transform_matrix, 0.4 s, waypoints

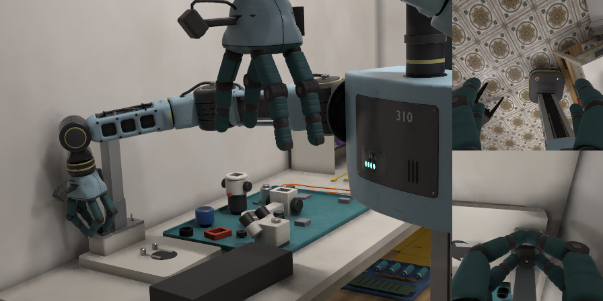R 441 -608 83, -12 -7 -99, 53 -85 -1, 0, tips 18 -6 127, 19 4 126, -19 16 130, -19 -18 131. L 495 237 430, 0 0 -100, 0 -100 0, 112, tips 19 66 131, 19 -66 131, -19 -66 131, -19 66 131. Base. Camera 886 901 567, -45 -87 -20, -88 47 -5
right matrix: 0.841 0.526 -0.122 0.441 0.522 -0.850 -0.067 -0.608 -0.139 -0.008 -0.990 0.083; gripper: 0.000; thumb: 0.018 -0.006 0.127; index: 0.019 0.004 0.126; middle: -0.019 0.016 0.130; ring: -0.019 -0.018 0.131
left matrix: 1.000 0.000 -0.002 0.495 0.000 -1.000 0.001 0.237 -0.002 -0.001 -1.000 0.430; gripper: 0.112; thumb: 0.019 0.066 0.131; index: 0.019 -0.066 0.131; middle: -0.019 -0.066 0.131; ring: -0.019 0.066 0.131
base: 0.000 0.000 0.000

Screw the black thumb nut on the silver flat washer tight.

right matrix: 0.989 0.054 -0.137 0.446 0.054 -0.999 -0.005 -0.617 -0.137 -0.002 -0.991 0.084; thumb: 0.018 0.000 0.124; index: 0.019 -0.005 0.121; middle: -0.019 -0.007 0.119; ring: -0.019 0.008 0.119
left matrix: 1.000 0.000 -0.003 0.495 0.000 -1.000 0.001 0.237 -0.003 -0.001 -1.000 0.430
